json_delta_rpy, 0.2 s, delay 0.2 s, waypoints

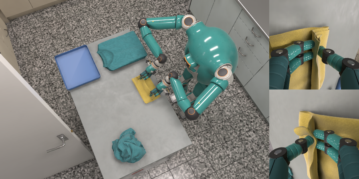R 490 -93 37, 67 2 -75, -74 -3 -67, 0, tips 0 -8 143, 12 6 145, -12 8 145. L 481 66 36, 67 3 -74, 74 3 67, 1, tips 0 11 144, 12 -7 144, -12 -7 144. Base. Camera 888 680 1794, -16 -37 -92, -91 41 -1

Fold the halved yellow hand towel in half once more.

{"right": {"position": {"x": -0.9, "y": -0.3, "z": 2.0}, "thumb": {"thumb_x": 0.0, "thumb_y": 8.0, "thumb_z": -3.0}, "index": {"index_x": 0.0, "index_y": -6.0, "index_z": -2.0}, "middle": {"middle_x": 0.0, "middle_y": -7.0, "middle_z": -2.0}}, "left": {"position": {"x": -1.3, "y": 0.6, "z": 1.0}, "grip": 0.00, "thumb": {"thumb_x": 0.0, "thumb_y": -13.0, "thumb_z": -6.0}, "index": {"index_x": 0.0, "index_y": 8.0, "index_z": -3.0}, "middle": {"middle_x": 0.0, "middle_y": 8.0, "middle_z": -3.0}}, "base": {"forward": 0.8, "left": 0.0, "turn_left": 0.0}}
